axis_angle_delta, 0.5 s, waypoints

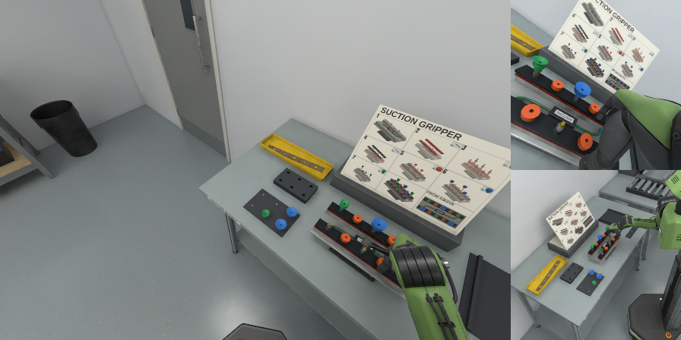R 394 -318 999, 0 -4 -100, 79 -61 3, 48, tips 15 4 124, 15 90 125, 6 43 74, -10 40 66. Base. Camera 128 13 1598, 66 11 -74, 17 -99 0

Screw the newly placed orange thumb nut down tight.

position: 0.0 0.1 -1.2; rotation: -0.41 -0.01 0.91 20.2; gripper: 2.6; thumb: 0.0 1.5 0.0; index: 0.0 -1.7 0.0; middle: 0.0 0.0 -0.1; ring: 0.0 0.0 0.0
base: 0.0 0.0 0.0
